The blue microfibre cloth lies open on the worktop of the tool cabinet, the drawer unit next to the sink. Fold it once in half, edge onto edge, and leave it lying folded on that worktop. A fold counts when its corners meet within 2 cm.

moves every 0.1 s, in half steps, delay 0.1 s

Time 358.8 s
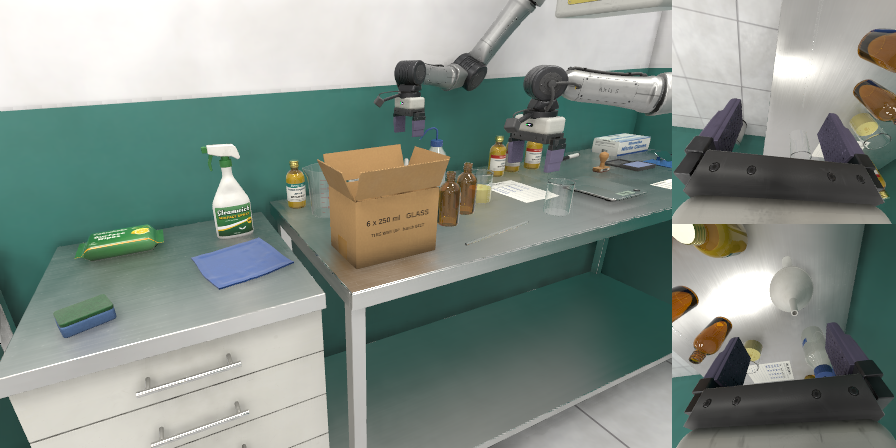C523 R554557576500600500461500592094e615514631 L611562480500600500460500592094e692520471

hold
R500494500 L500494500
R500480500e500482500 L500480500e500482500
R500464500e500464500 L500464500e500464500
R498456500e500454500 L498456500e500454500
R500462500e500458500 L500462500e500458502
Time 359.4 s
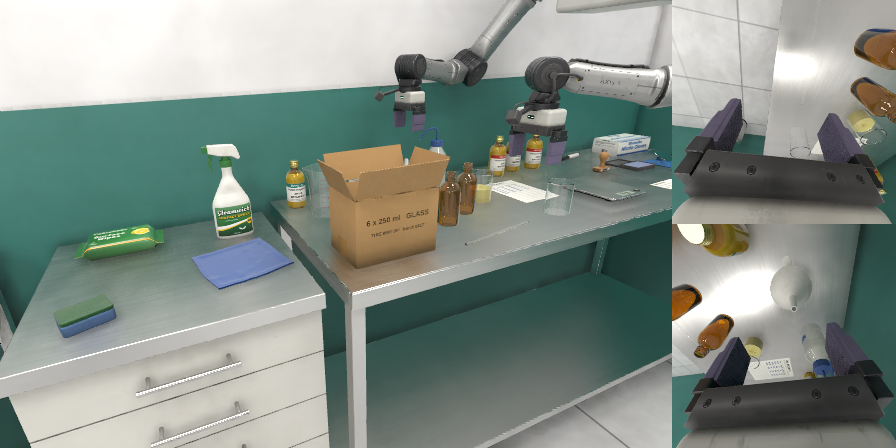C523 R554552576500600500461500592094e615511632 L611556480500600500460500592094e692516471

R500474500e500470500 L500474500e500470502
Le500486500
hold
hold
L500498500
hold
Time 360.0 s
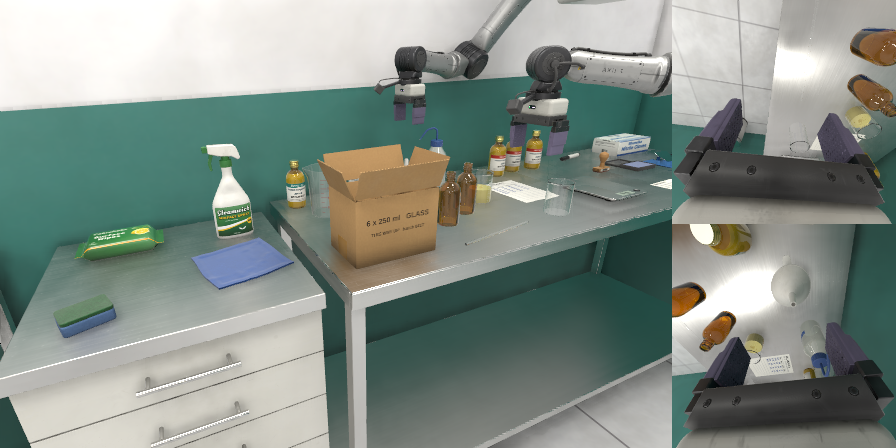C523 R554548576500600500461500592094e615504631 L611552480500600500460500592094e692510471

B501500500
B504500501
B510500503
B516500506
B522500508
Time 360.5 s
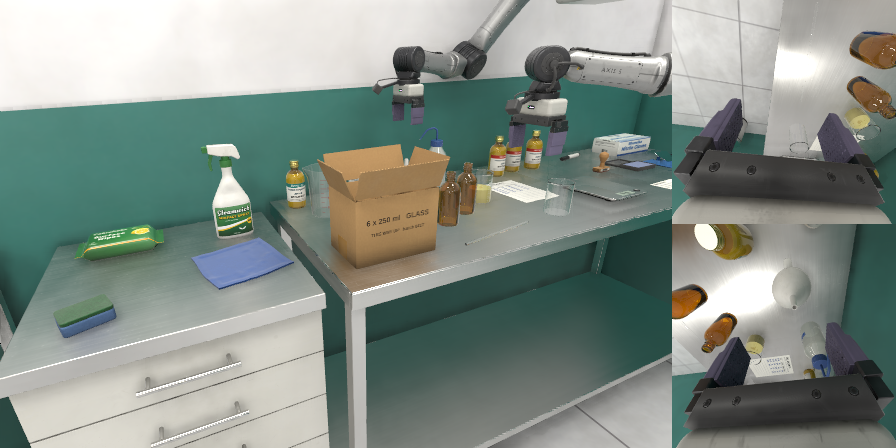C523 R552548575500600500460500592094e613504630 L609552479500600500460500591094e691510471

B528500509
B534500511
B539499512
B545499514
B550499516
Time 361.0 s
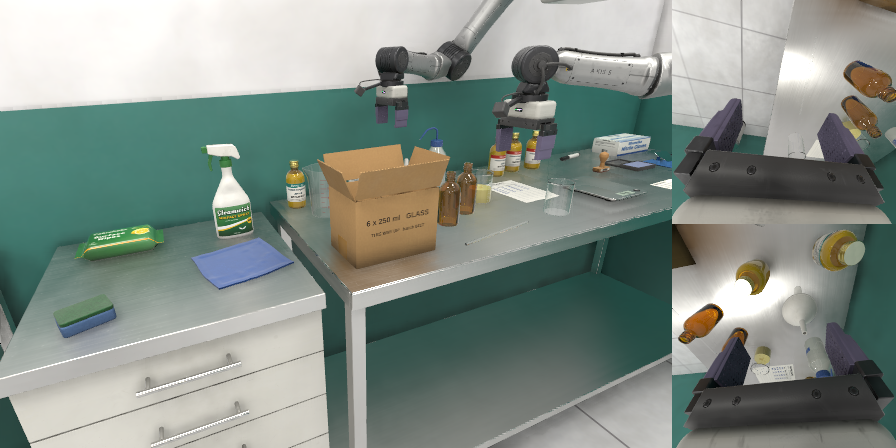C523 R534548561500600500456500590094e592504618 L596552467500600500456500590094e677510462

B554498518
B558496519
B562495520
R498498500 B565495521
B569494522
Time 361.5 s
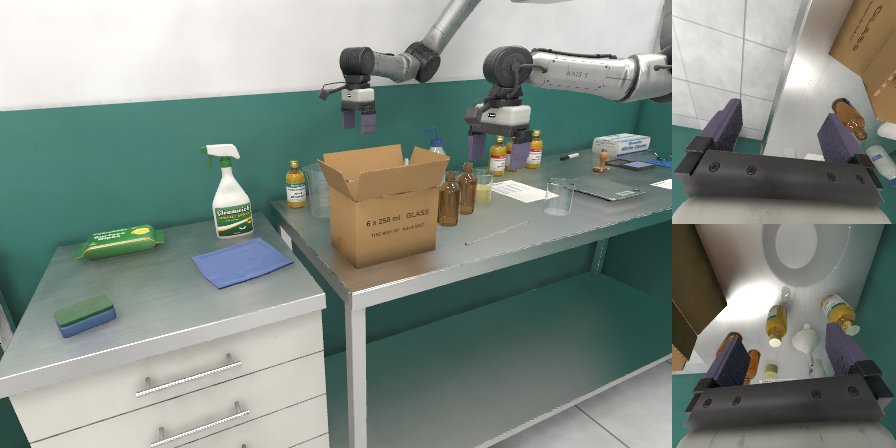C523 R510548541500600500451500587094e567504604 L577552451500600500450500587094e661510453

B571492523
B573490524
B575489524
B576487524
B576486525
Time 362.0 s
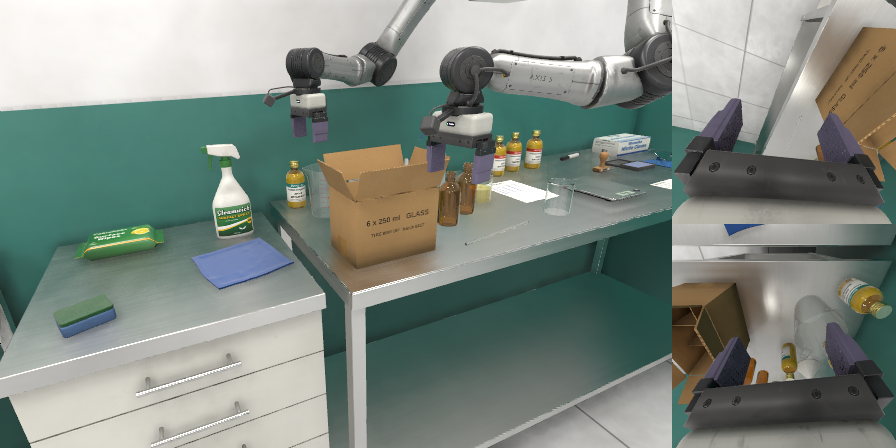C523 R476548513500600500444500583094e529504581 L550552429500600500443500582094e635510438

B576485525
B575483525
B574482524
B572482524
B570481523
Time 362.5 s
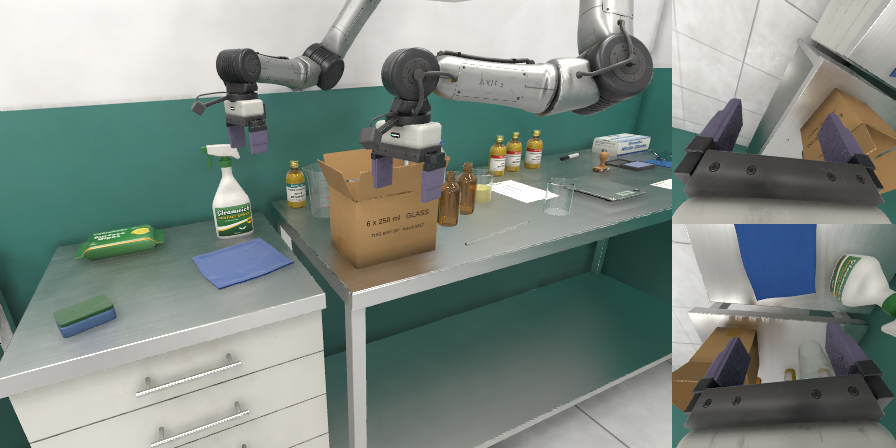C523 R442548484500600500436500577094e488504556 L523552407500600500436500577094e607510423

B567480522
B565479522
B561479521
B557480520
B552481518
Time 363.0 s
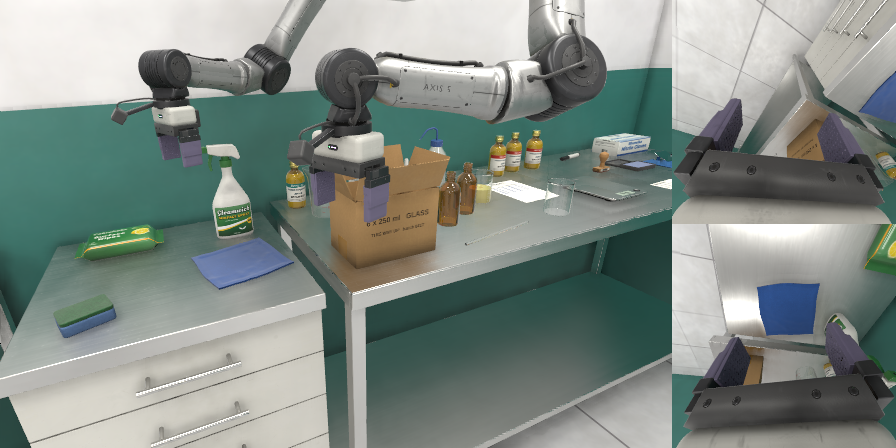C523 R410548456500600500430500571094e447504530 L498552387500600500430500571094e577510408

B548482517
B543483515
B538484513
B533486511
B528488510
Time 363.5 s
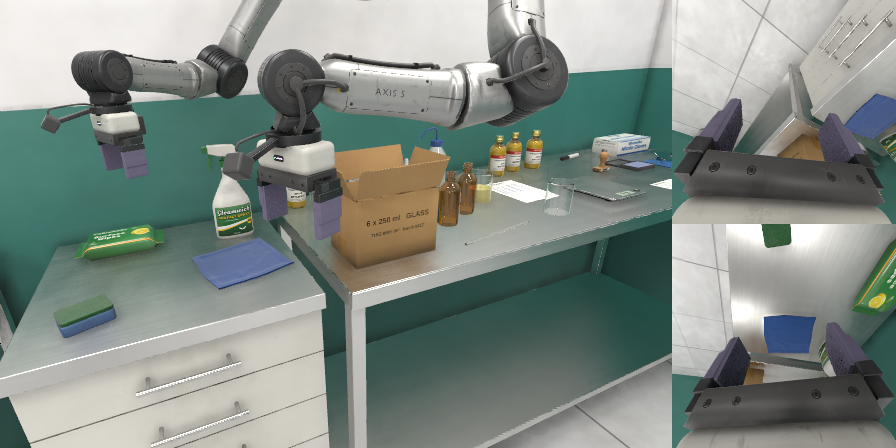C523 R391547440500600500426500568094e424504515 L483552375500600500426500567094e560510401

B523490508
B517492506
B511495504
B506497502
hold
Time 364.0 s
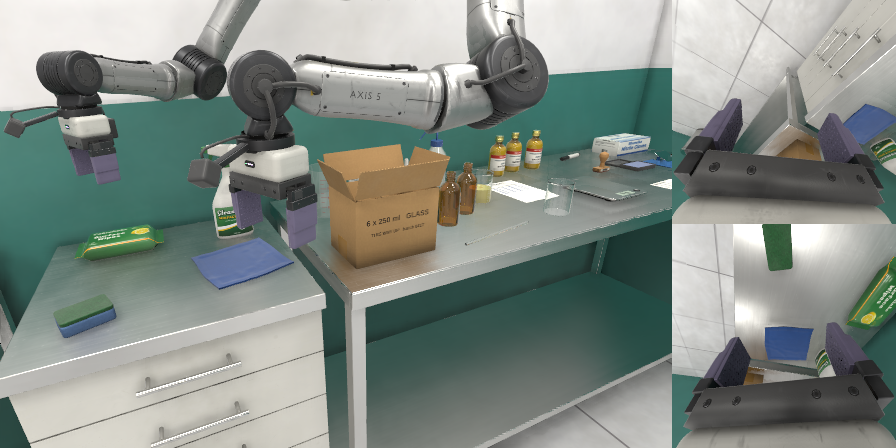C523 R384547433500600500425500566094e415504509 L477552370500600500425500566094e554510398

hold
hold
hold
hold
R504502502500504500460
R511504507500512500460
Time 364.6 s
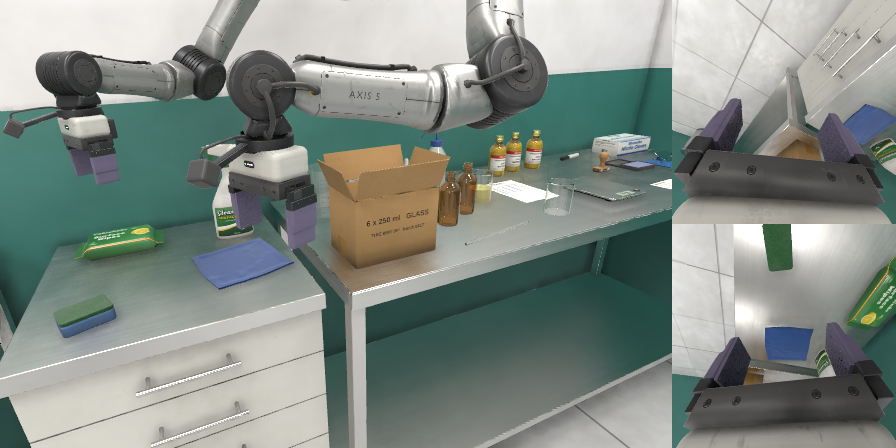C523 R384548433500600500425500566094e415504509 L477552371500600500425500566094e554510398

R523508513502522500460
R530510518502532500500
R534514520502536500460
R534516520502538500460
R534518518502538500460
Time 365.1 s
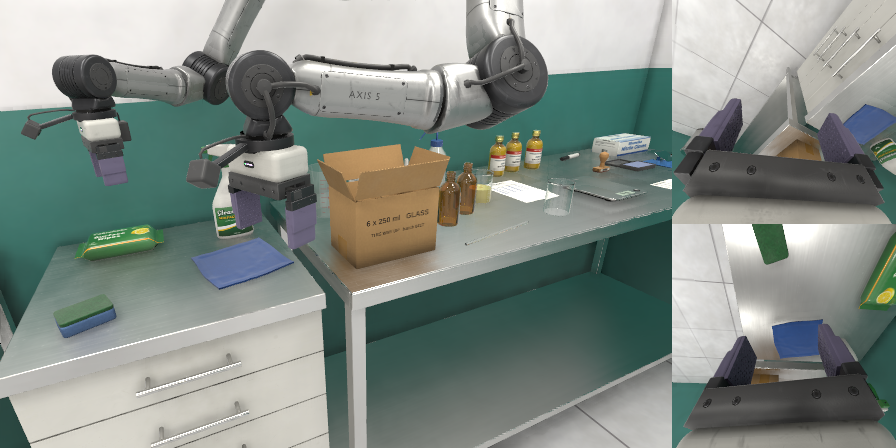C523 R391550437500600501444499583068e423509513 L477552371500600500425500566094e554510398

R532520518502536500466
R532522520502536498500
R532522520502536498500
R530522518502538500500
R532524518502538500500
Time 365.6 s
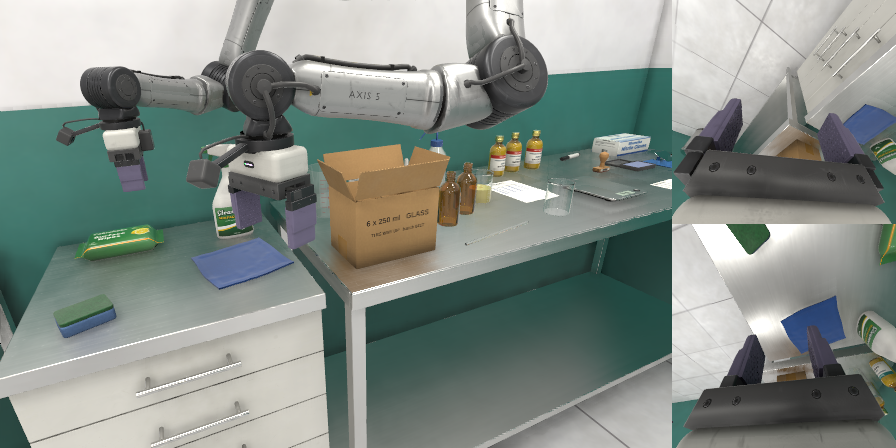C523 R398555442501600502471498596054e430513516 L477552371500600500425500566094e554510398

R530524518502536500500
R530526518502536500500
R528526517502536500500
R528526515502536500500
R528526515502536500500
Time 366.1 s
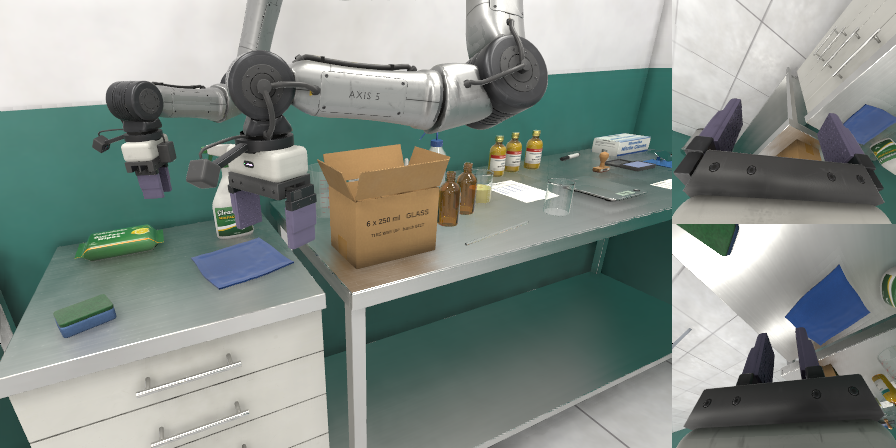C523 R406561446502600504504496600030e441518518 L477552371500600500425500566094e554510398

R528526515502538500500
R528528517502538500500
R526528515502536500500
R526528515502536500500
R526528515502536500500
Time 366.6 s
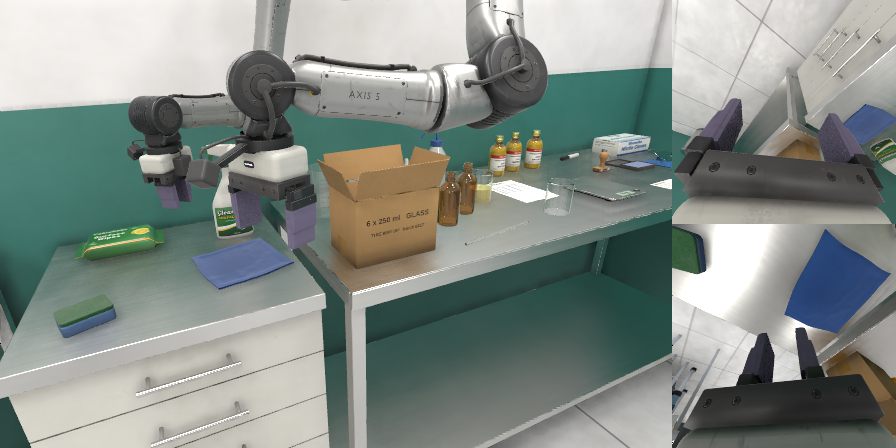C523 R414569451504600505540494592030e455521519 L477552371500600500425500566094e554510398

R528530515502536500500e538504504
R526530515502538500500e536504504
R526530515502538500500
R526530515502536498500
R525528513502532498500
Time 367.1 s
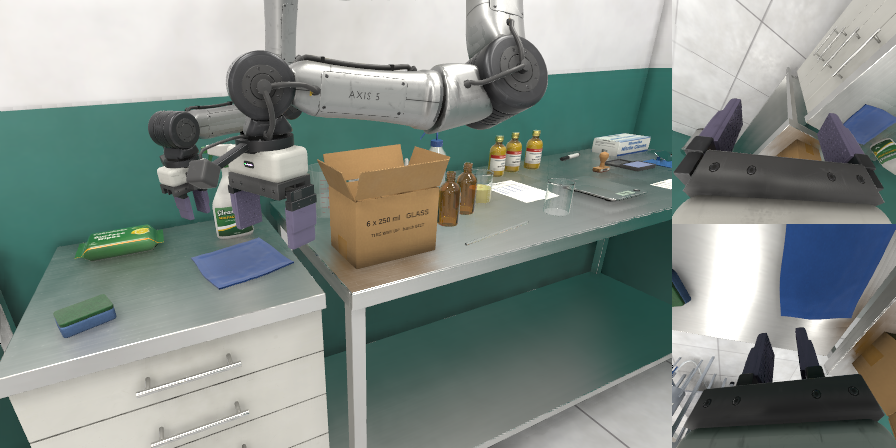C523 R421577455505600505568493573030e465522520 L477552371500600500425500566094e554510398

R519522510502528500500
R513516508500520502500
R507510505500512500500
R504504502500506500500
hold
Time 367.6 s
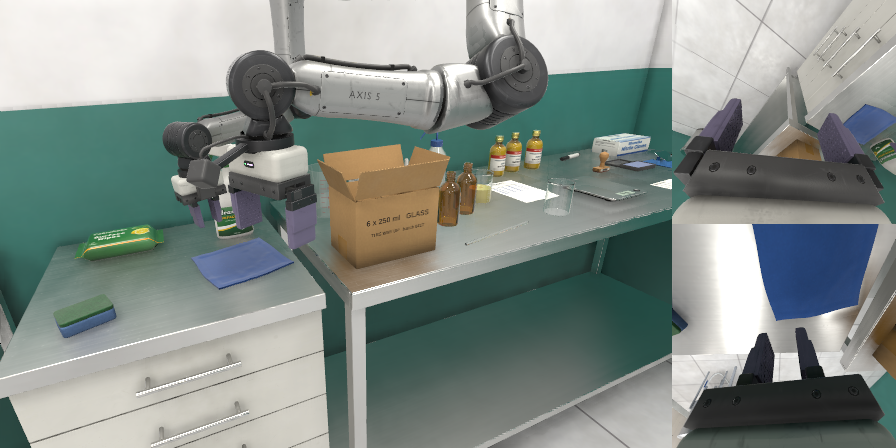C523 R425581457507600504580492559030e470522519 L477552371500600500425500566094e554510398

hold
hold
R493514505
R485530508
R468556516
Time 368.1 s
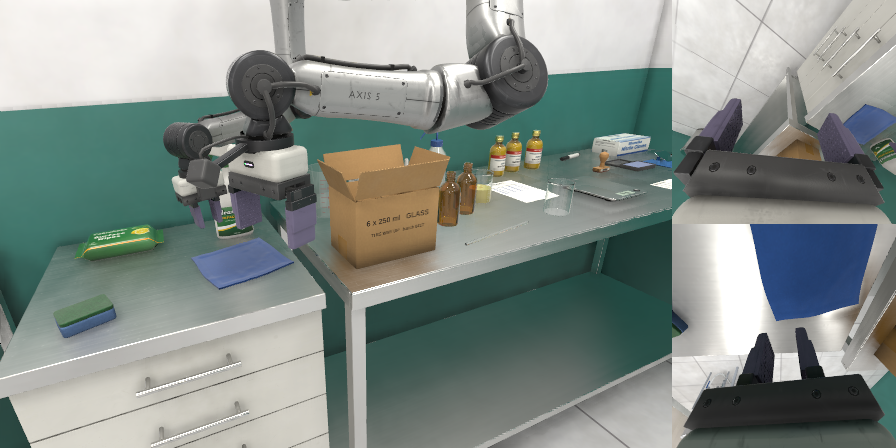C523 R425583457507600504581492559030e469522519 L477552371500600500425500566094e554510398

R457578521
R451592525
R457592523
R470580517
R485566508
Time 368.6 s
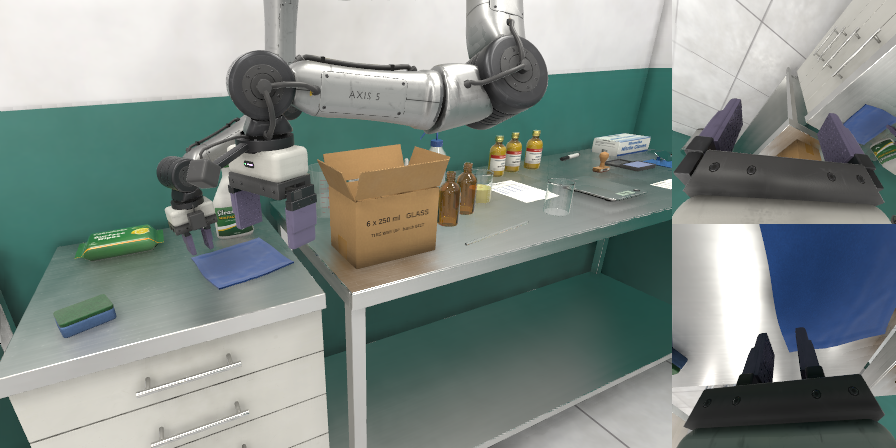C523 R415602462507600505581492559030e461521516 L477552371500600500425500566094e554510398

R496546502
R500528500
R502512500
R500504500
hold
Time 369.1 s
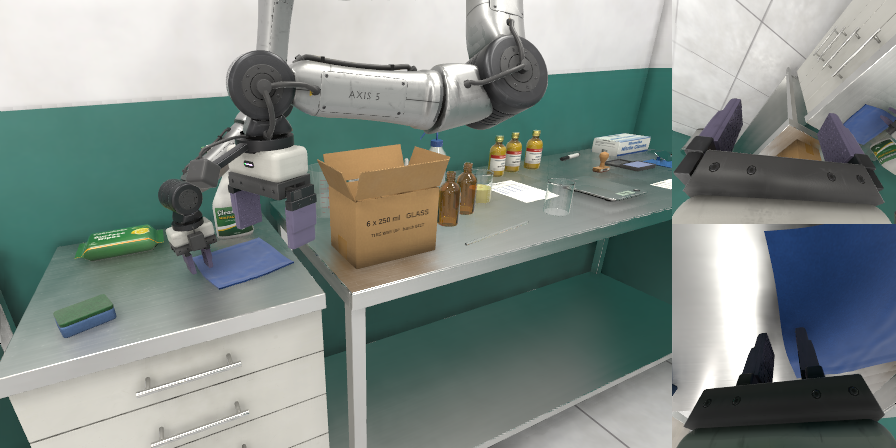C523 R413613464507600505581492559030e456520511 L477552371500600500425500566094e554510398

hold
R500500500
R500504500
R500510498
R498512498
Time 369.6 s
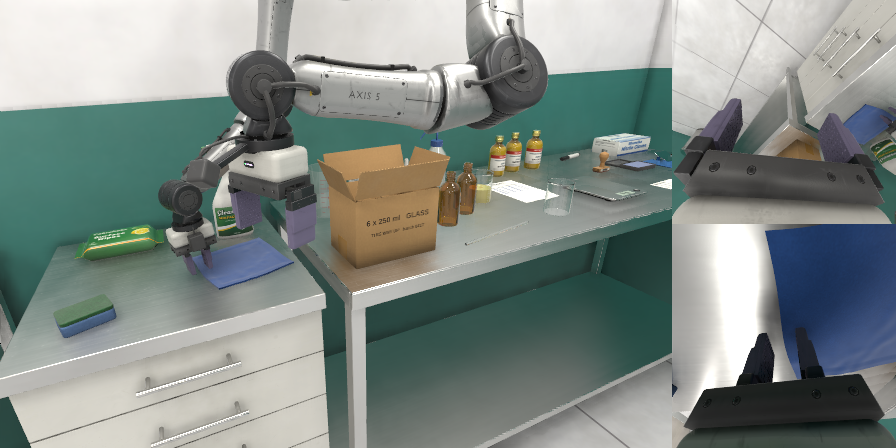C523 R413614463507600504581492559030e455520510 L477552371500600500425500566094e554510398

R498512498502500500500
R498510500
R500510500
R500510500
R502510500
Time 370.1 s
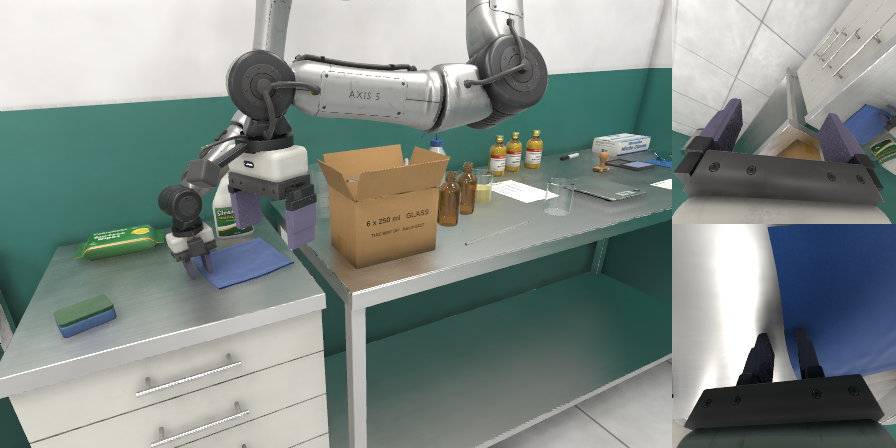C523 R413617463506600505581492559030e453520508 L477552371500600500425500566094e554510398

R500500500
hold
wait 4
R502502500
R502502500500500500490
hold
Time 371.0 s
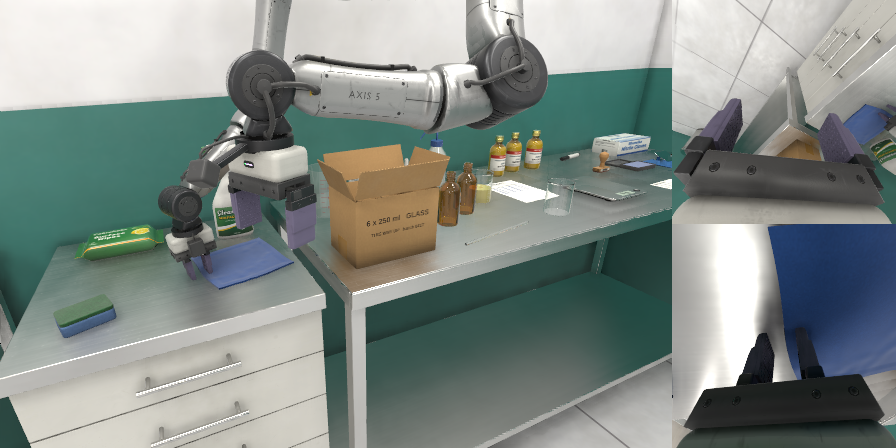C523 R413617463506600505581492559030e453520508 L477552371500600500425500566094e554510398

hold
hold
hold
hold
R500502500498500500480
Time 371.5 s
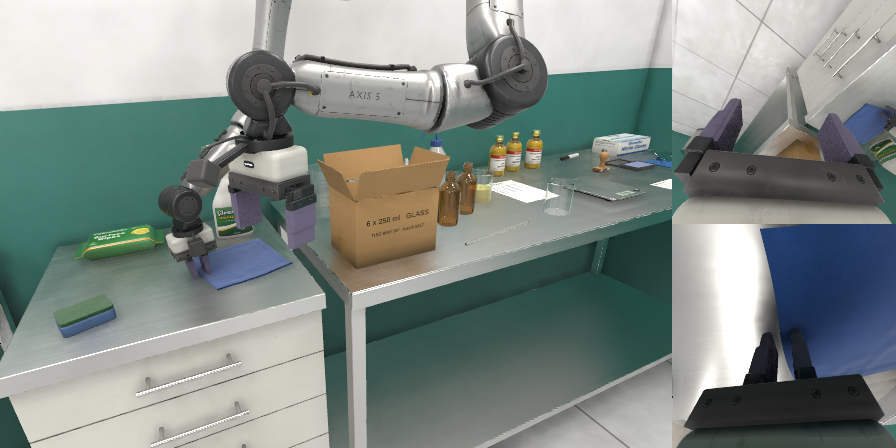C523 R413617463507600505581491559020e453520508 L477552371500600500425500566094e554510398

hold
hold
hold
hold
hold
R504504502497502508500
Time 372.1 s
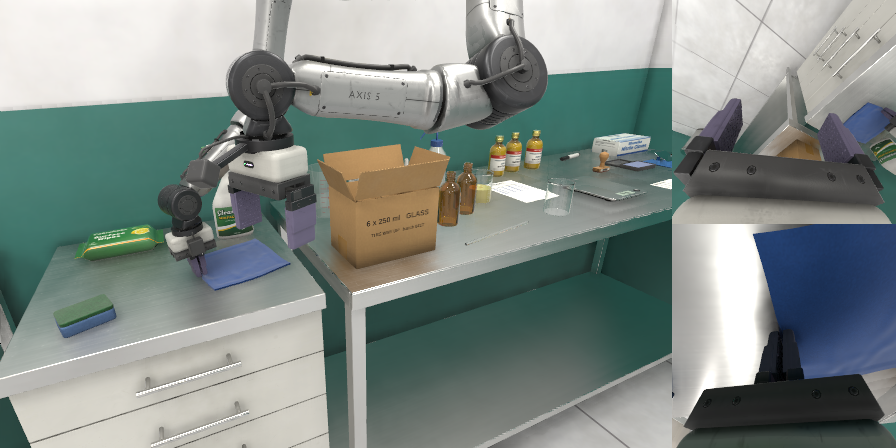C523 R413616463507600505581492559004e453520508 L477552371500600500425500566094e554510398

R506502505490502515500
R509502507483500522500
R509500507481500528500
R511498507478500530500
R511496507476500531500
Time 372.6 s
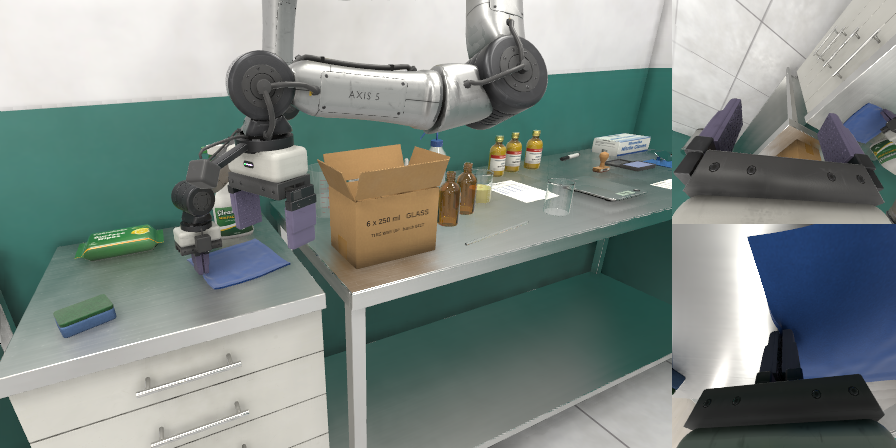C523 R414615464490599493581512558003e464522518 L477552371500600500425500566094e554510398

R511492509476500531500
R511490509478500532500
R515488510478500532500
R520486514476500531500
R531482524476500531500
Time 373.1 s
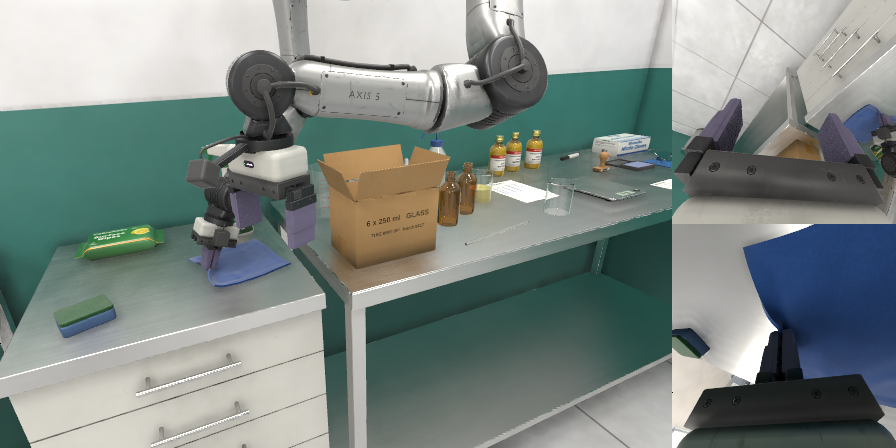C523 R417613466466591476574541553003e476521526 L477552371500600500425500566094e554510398

R543478531481500528500
R554476538
R557476543500500500500e557480547
R559482545510500487500e532482556
R561492545517500478500e516484554
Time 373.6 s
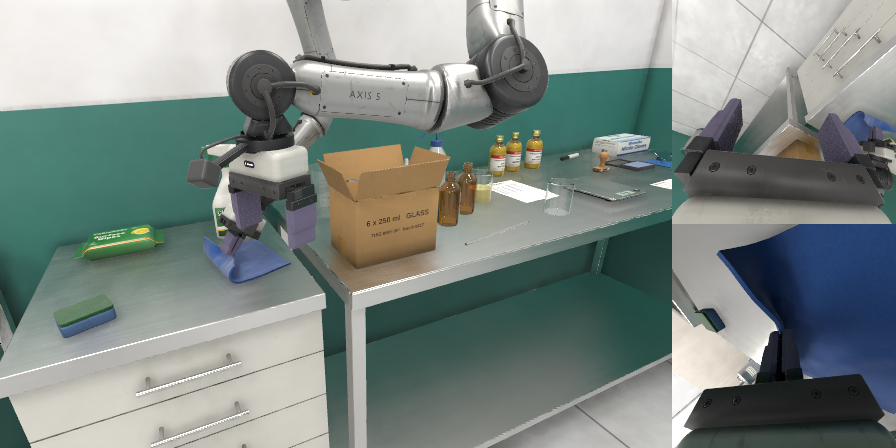C523 R429608474452581466566559547002e494517535 L477552371500600500425500566094e554510398

R561500543519500472500
R561508543522500468500
R559518543522500468500
R558526541522500470500
R548530536519500476500
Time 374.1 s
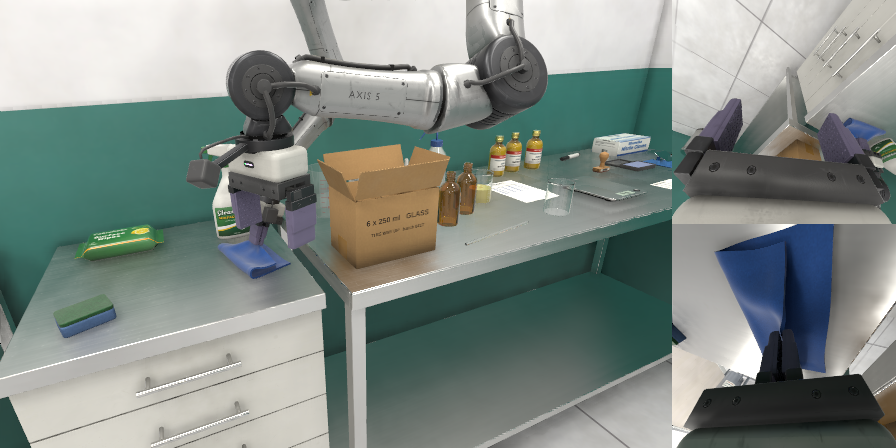C523 R444608486473594481577533555002e497514545 L477552371500600500425500566094e554510398

R539526529514500480500
R526518517510500487500
R515510510507500493500e492502503
R506506505502500496500e492502503
hold
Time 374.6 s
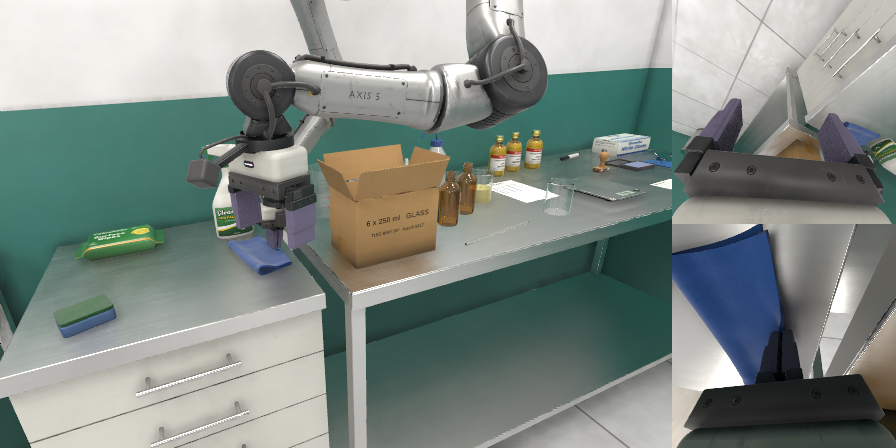C523 R454613492487599492580515558002e496514545 L477552371500600500425500566094e554510398

hold
hold
R500500500
R500500500500500498515
hold
R500500500
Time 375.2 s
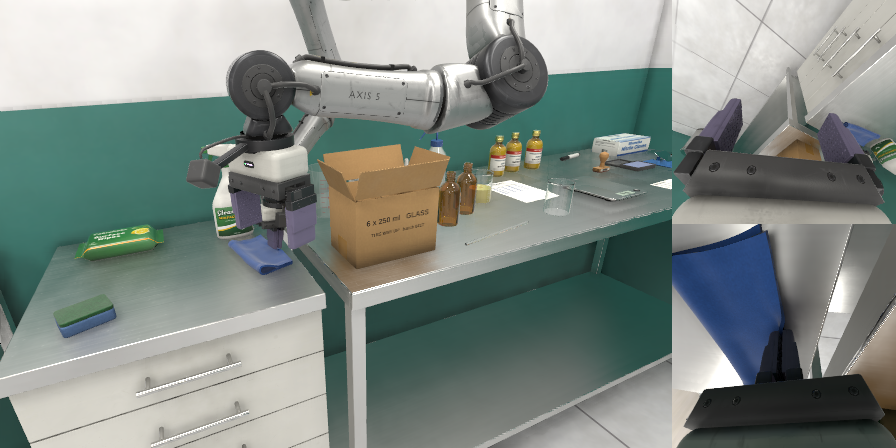C523 R453614492489599492581514558004e496514545 L477552371500600500425500566094e554510398

hold
hold
hold
R500496500
R502488500502500500500
R504472502502500498533
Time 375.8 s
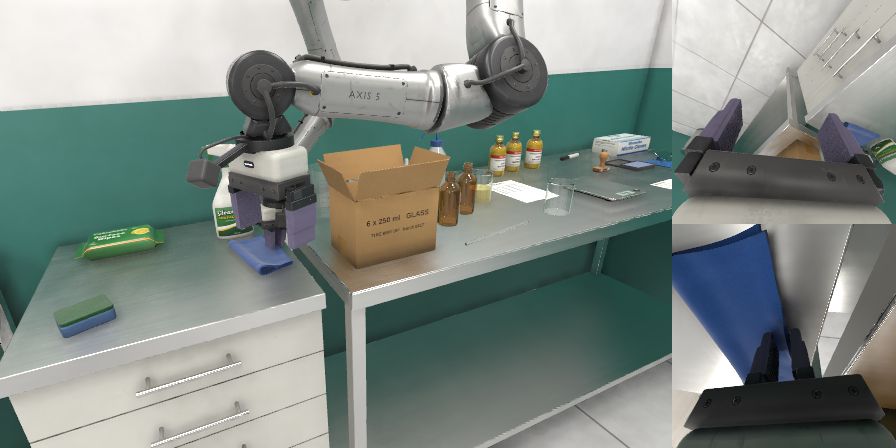C523 R454613492489599492581514558017e496514546 L477552371500600500425500566094e554510398

R507454505502500496500
R507434507505500494500
R506416505505500493500e521482531
R504408502505500493500e517482530
R502412504507500493500e515484524
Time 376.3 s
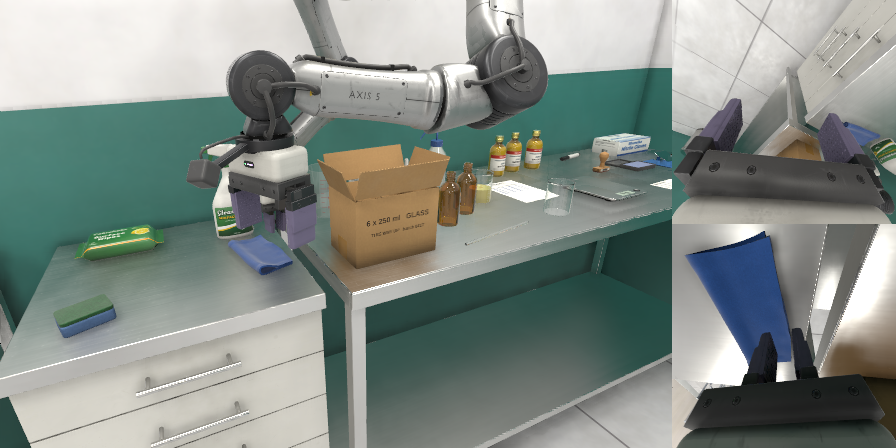C523 R455597493493600495581508558031e502510553 L477552371500600500425500566094e554510398

R504432500505500493500
R502454498
R500476500502500498500
hold
R500498500
